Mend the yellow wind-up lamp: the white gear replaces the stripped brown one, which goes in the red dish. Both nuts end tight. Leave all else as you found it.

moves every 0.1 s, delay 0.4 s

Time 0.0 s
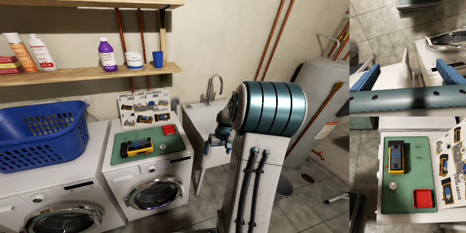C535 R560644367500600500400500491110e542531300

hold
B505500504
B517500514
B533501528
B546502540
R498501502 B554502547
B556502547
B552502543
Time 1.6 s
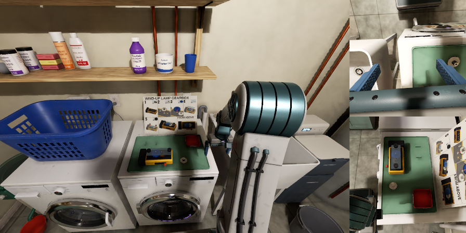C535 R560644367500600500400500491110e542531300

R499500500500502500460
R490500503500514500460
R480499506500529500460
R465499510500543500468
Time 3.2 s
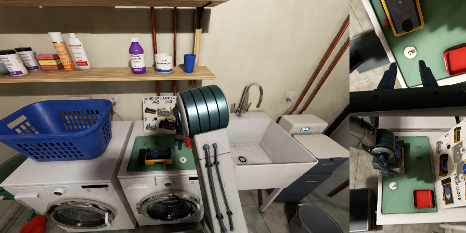C535 R506644383500600499536501593042e513538309

R497502501
hold
R501500500500500500500
hold
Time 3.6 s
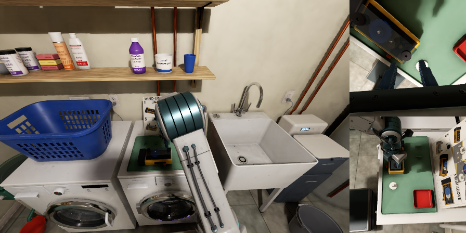C535 R495646386500600500570500572042e505542311

R500502500500500500494
R500515499
R499528500
R499528500
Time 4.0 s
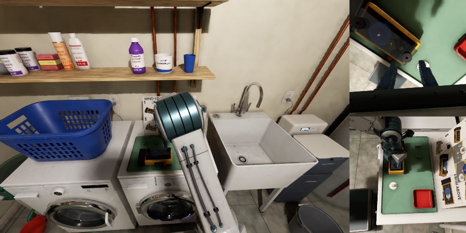C535 R495646386500600500570500571042e505542311

R499519500
R500511500
R500507500
R500504500
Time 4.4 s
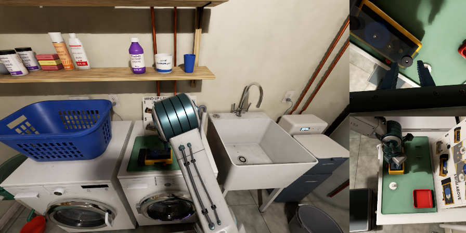C535 R495654386500600500570500571036e504544313

hold
hold
hold
R501500500500492500478
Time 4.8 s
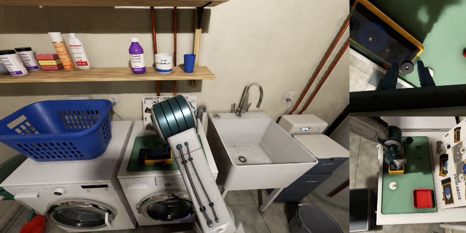C535 R494659386500600500570500571036e502547316

R501500500500481500500
R501500500500463500500
R501500500501447500500
R501500500501440500500
R501500500500438500500
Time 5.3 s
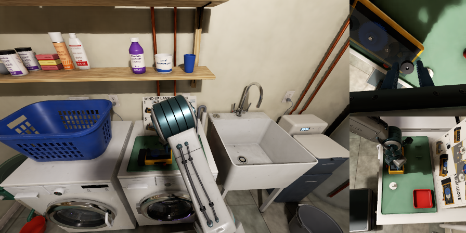C535 R494659386500600500567500574024e503547316

R501500500500438500500
R501500500500438500500
R501500500501438500500
R501500499501438500500
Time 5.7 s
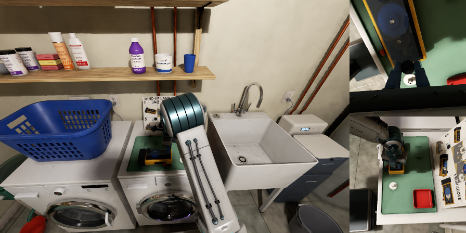C535 R495659386500600500495500600024e510545318

R501500499500438500500
R501500499500438500500
R502500499500438500500
R502500499500438500500
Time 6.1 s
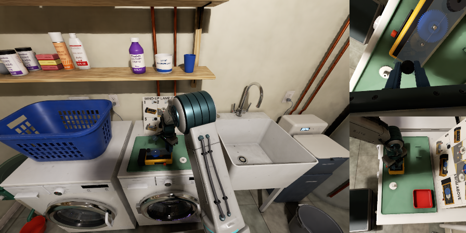C535 R494659386500600500419500558024e518545321

R502500499500438500500
R502500499500438500500
R502501499500438500500
R502501499500438500500
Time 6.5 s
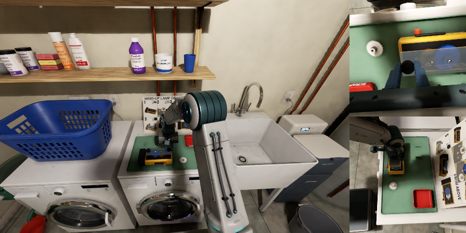C535 R494659386500600500404500472024e525545323

R503501500500438500500
R503501500500438500500
R503501500500438499500
R503501500500438499500
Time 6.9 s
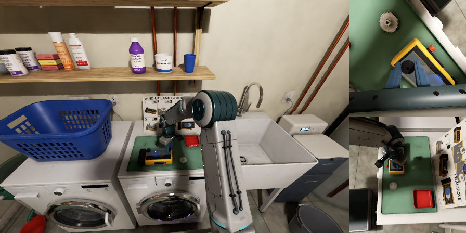C535 R494659386500600500452500412024e530546325

R503501500500438499500e523510510
R503501500500442500500
R502501500500463500500
hold
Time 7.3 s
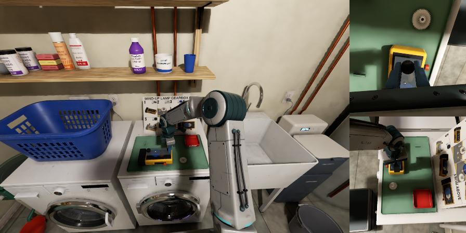C535 R494659386500600500539500408024e538548328

hold
hold
R502501500500509500515
R502501500500520500509
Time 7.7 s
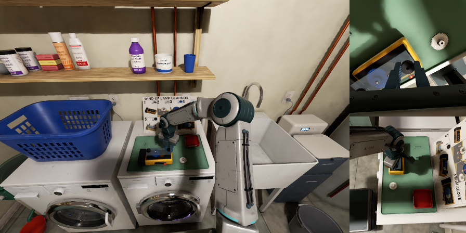C535 R494659386500600500592500462024e546552332

R501501500500537500500
R499500500500552500500
R499500500500561500500
R500499500500562500500
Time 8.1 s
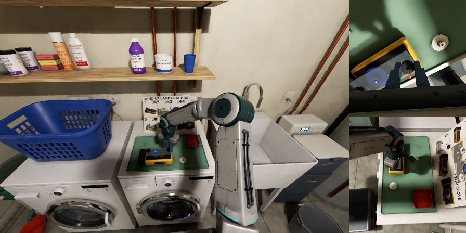C535 R494659386500600500589500455034e545552331

R500499500500562500500
R499499500500562500500
R500500500500562500500
R500500500500562500500
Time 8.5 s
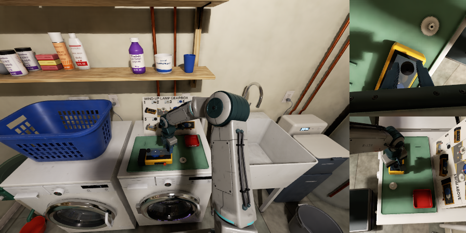C535 R495659386500600500534500406033e537548328

R500500500500562500500
R500499500500562500500
R500499500500562500500
R500500500500561500500
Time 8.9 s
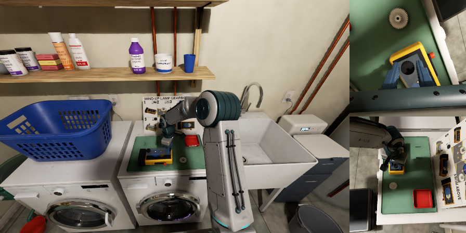C535 R494659386500600500448500415033e529546325

R500500500500561500500
R500500500500562500500
R501500500500562500500
R500500500500562501500
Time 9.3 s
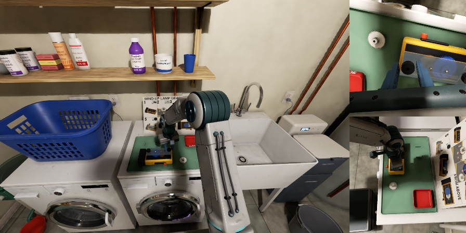C535 R494659386500600500403500477033e523545323

R500500500500562501500
R500500500500562500500
R500500500500562500500
R500500500500561500500
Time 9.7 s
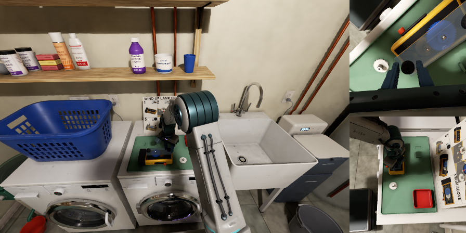C535 R495659386500600500421500562033e515545320

R500500499499561500500
R500500500499558500500
R500500500500537500500
R500500500501514500500
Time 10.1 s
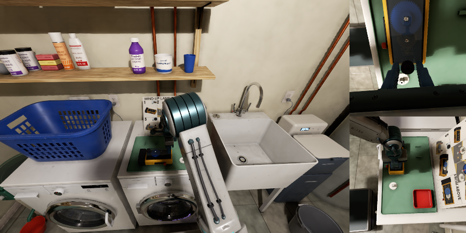C535 R495659386500600500500500600033e508546317

hold
hold
R500500500500491500481
R500499500500481500500
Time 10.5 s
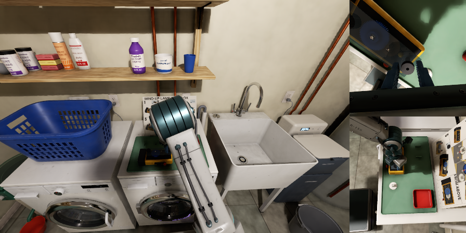C535 R495659386500600500569500573033e501547315

R501499500500463500500
R501499500500447500500
R501499500500439500500
R501500500500438500500
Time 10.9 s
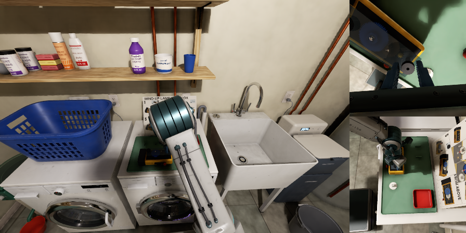C535 R495659386500600500567500574025e502547315

R501500500500438500500
R501500500501438500500e521498506
R501500500501438500500
R501500500501439500500
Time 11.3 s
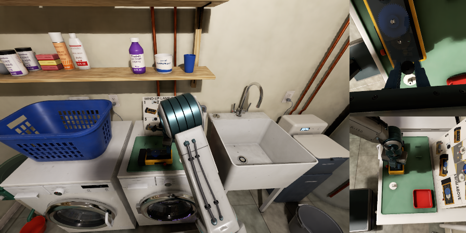C535 R494659386500600500505500600024e507546317

R501500500501439500500
R501500500500438500500
R501500500500438500500
R501500500500438500500
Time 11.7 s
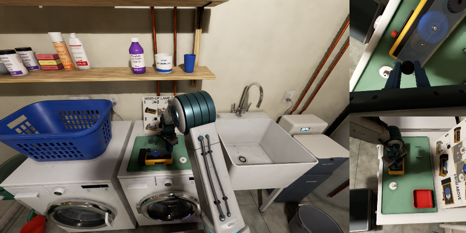C535 R494659386500600500425500566024e516545320

R501500500500438500500
R501500500500438500500
R501500500500438500500
R501500500500438500500
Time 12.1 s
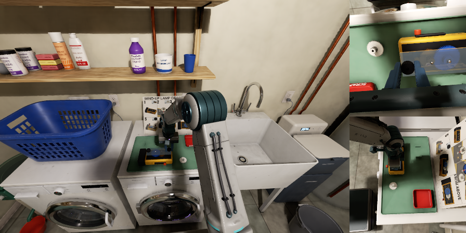C535 R494659386500600500401500483024e523545322

R501500500500438500500
R501501500500438500500e522507509
R501501500500438500500
R501501500500438500500
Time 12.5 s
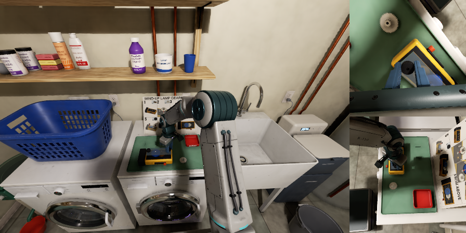C535 R494658386500600500462500407024e532546326

R501501500500438500500
R501501500500442500500
R501501500500463500500
R501501500500486500500
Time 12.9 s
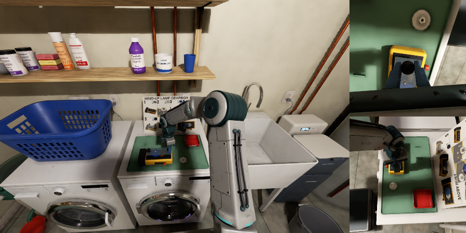C535 R494658386500600500549500413024e540549330

hold
hold
R501501500500509500514
R501501500500520500509
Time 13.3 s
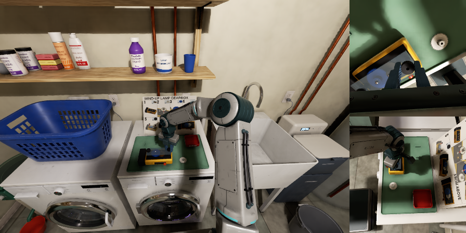C535 R494658386500600500592500460024e545552332

R500500499500537500500
R499500499500552500500
R499499500500560500500
R499499500500562500500
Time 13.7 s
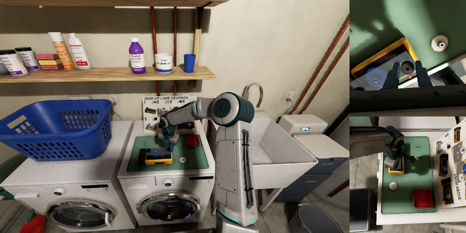C535 R495659386500600500589500455038e544551331

R500499500500562500500
R500500499500562500500
R500500500500562500500
R500500500500562500500
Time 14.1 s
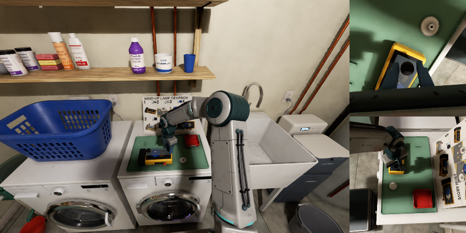C535 R494659386500600500535500406033e537548328

R500500500500562500500
R500499500500562500500
R500499500500562500500
R500500500500562500500
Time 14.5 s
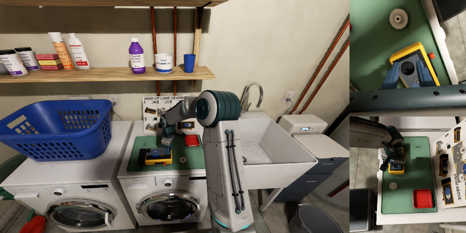C535 R494659386500600500458500409033e531546325

R500500500500562500500
R500500500500561500500
R500500500500561500500
R500500500500562500500
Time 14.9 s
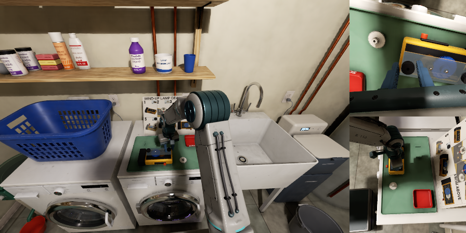C535 R494658386500600500401500488033e521545322

R500500500500562500500
R500500500500562500500
R500500500500562501500
R500500500500562500500e486502495
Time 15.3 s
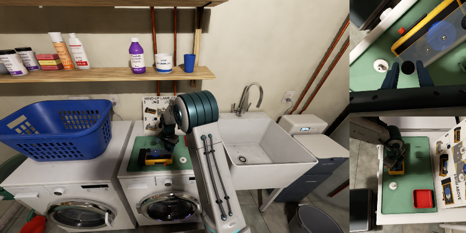C535 R495658386500600500429500570033e513545319

R500500500500562500500
R500499500500557500500
R500499500500537500500
hold
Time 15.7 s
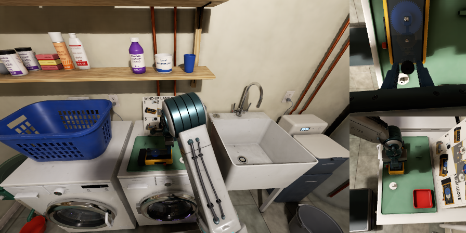C535 R495658386500600500500500600033e508545317

hold
hold
R500500499500492500481
R500500500500481500500
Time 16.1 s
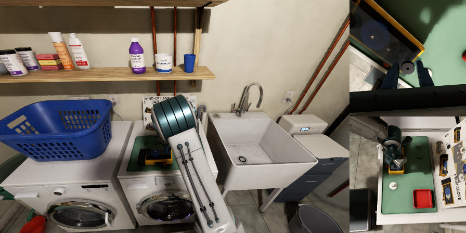C535 R494658386500600500568500573033e502547315

R500500500500463500500
R501500500500447500500
R501500500500439500500
R501501500500438500500
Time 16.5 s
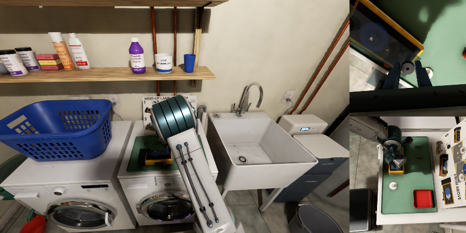C535 R495658386500600500564500577024e503546316

R501501500500438500500
R501501500500438500500
R501501500500438500500
R501501500500439500500
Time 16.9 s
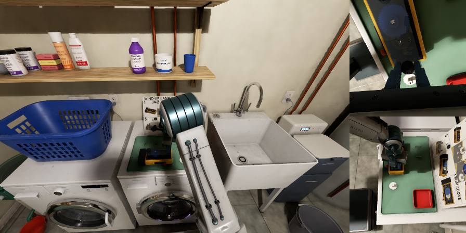C535 R494658386500600500505500600024e508545317

R501501500500439500500
R501501500500438500500
R501501500500438500500
R501501500500438500500
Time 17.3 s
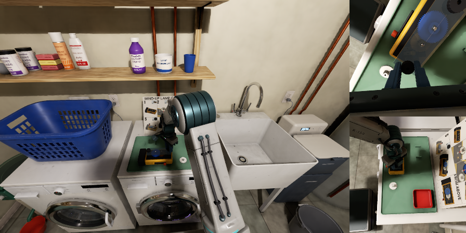C535 R494658386500600500425500566024e515545320

R501501500500438500500
R501501500500438500500
R501501500500438500500
R501501500500438500500
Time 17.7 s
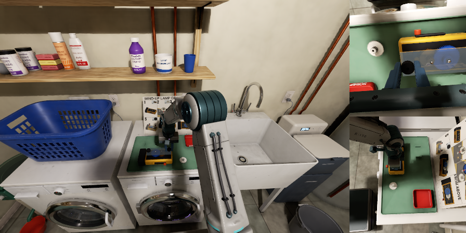C535 R494658386500600500404500472024e524545323

R501501500500438500500e522506509
R501502500500438500500
R501502500500438500500
R501502500500438500500
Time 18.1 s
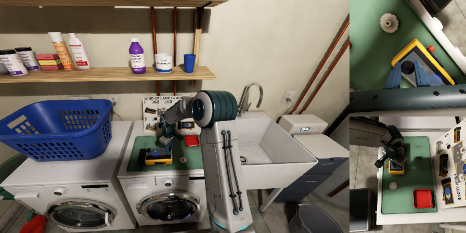C535 R494658386500600500462500407024e532546326

R501502500500438500500
R501502500500442500500
R501502500500463500500
R501502500500486500500
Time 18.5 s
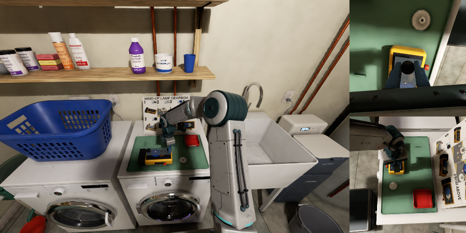C535 R494658386500600500539500408024e539548329

hold
hold
R500500500500500500500
hold
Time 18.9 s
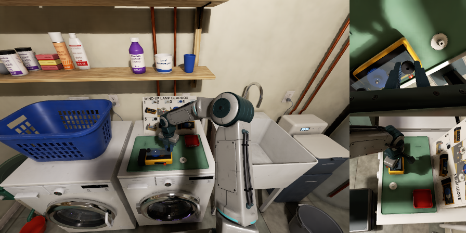C535 R494658386500600500592500460024e545552331

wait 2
R501501500500509500515
R501502500500520500509
R501502500500538500500
R500500499500553500500
R500499499500560500500
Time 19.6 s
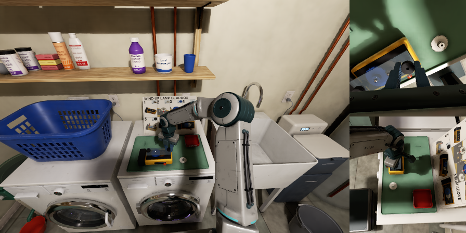C535 R494658386500600500592500462024e545552331

R500499500500561500500
R500500501500562500500
R500500500500562500500
R500499499500562500500
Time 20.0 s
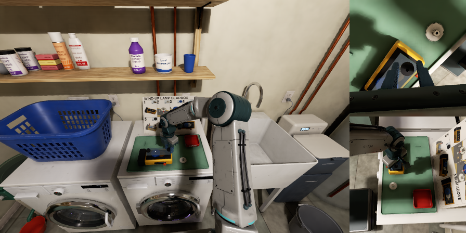C535 R495659386500600500563500422033e541549329

R500499500500562500500
R500500500500562500500
R499500500500562500500
R500500500500562500500
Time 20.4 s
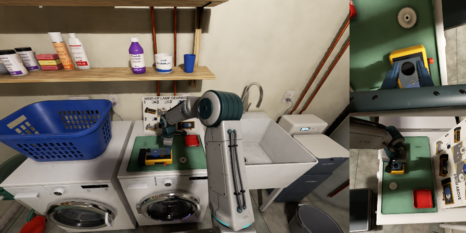C535 R495659386500600500479500402033e533547326

R500499500500562500500
R500500500500561500500
R500500500500561500500
R500500500500562500500
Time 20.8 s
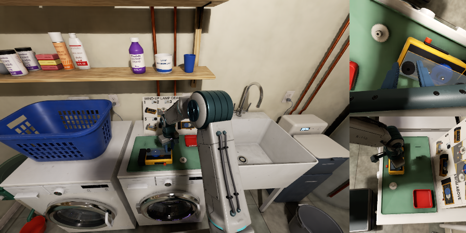C535 R495658386500600500410500456033e525545323

R500500500500562500500
R500500500500562500500
R500500500500562500500
R500500500500562500500
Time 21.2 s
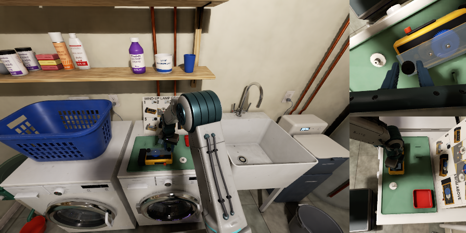C535 R495658386500600500415500552033e515545320

R500500500500562500500
R500500500500561500500
R500499500500557500500
R500500500500537500500
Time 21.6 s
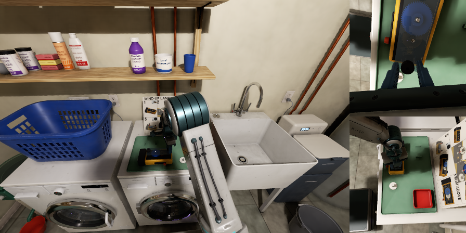C535 R495658386500600500477500597033e510545318

hold
R500500500500502500500
hold
hold
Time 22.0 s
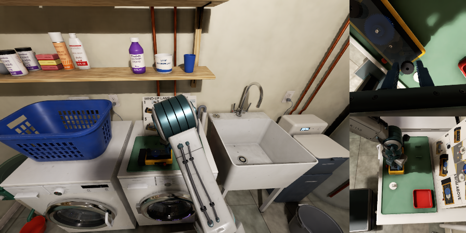C535 R495658386500600500560500580033e502547315

R501500499500492500481
R501500500500481500500
R501500500500463500500
R501500500500447500500
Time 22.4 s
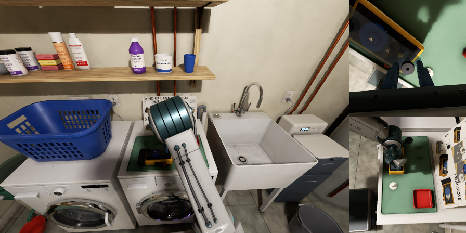C535 R494658386500600500570500571033e501547315

R501500500500439500500
R501500500501438500500e522496507
R501500500500438500500
R501500500500439500500
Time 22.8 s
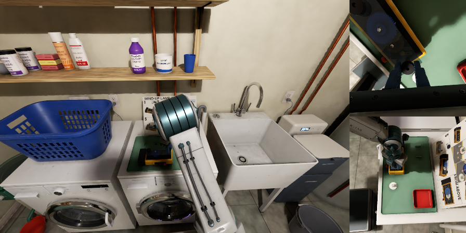C535 R495658386500600500528500596024e505546316

R501500500500439500500
R501500500500438500500
R501500500500438500500
R501500500500438500500
